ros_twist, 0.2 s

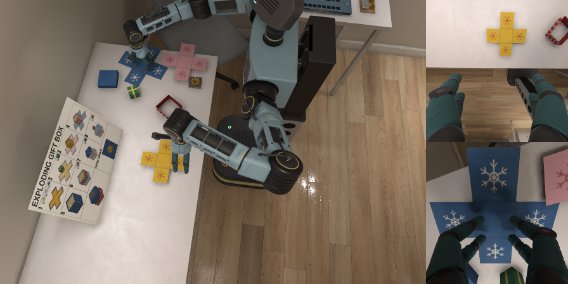R 603 -138 829, 0 0 -100, -96 29 0, 40, tips 19 -28 131, 19 28 131, -19 28 131, -19 -28 131. L 305 377 1097, 0 0 -100, 0 -100 0, 112, tips 19 66 131, 19 -66 131, -19 -66 131, -19 66 131. Base. Camera 185 734 2118, 2 -37 -93, -99 -12 2

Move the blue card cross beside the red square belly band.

right_twist: {linear: {x: -0.001, y: 0.003, z: -0.024}, angular: {x: 0.00, y: 0.00, z: 0.00}}
right_gripper: {position: 0.040}
right_thumb: {thumb_x: 0.000, thumb_y: 0.000, thumb_z: 0.000}
right_index: {index_x: 0.000, index_y: 0.000, index_z: 0.000}
right_middle: {middle_x: 0.000, middle_y: 0.000, middle_z: 0.000}
right_ring: {ring_x: 0.000, ring_y: 0.000, ring_z: 0.000}
left_twist: {linear: {x: 0.000, y: 0.000, z: 0.000}, angular: {x: 0.00, y: 0.00, z: 0.00}}
left_gripper: {position: 0.112}
left_thumb: {thumb_x: 0.000, thumb_y: 0.000, thumb_z: 0.000}
left_index: {index_x: 0.000, index_y: 0.000, index_z: 0.000}
left_middle: {middle_x: 0.000, middle_y: 0.000, middle_z: 0.000}
left_ring: {ring_x: 0.000, ring_y: 0.000, ring_z: 0.000}
cmd_vel: {linear: {x: 0.000, y: 0.000}, angular: {z: 0.00}}
